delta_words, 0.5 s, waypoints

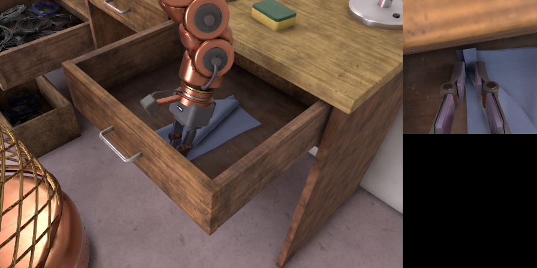R -41 540 483, -27 93 -25, -58 5 81, 13. Camera 1188, 1 71 71, 100 -2 0

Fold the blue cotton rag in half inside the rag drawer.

R right 5 up 73 away 27 tipaway 1 ccw 2 tipright 1 open 66
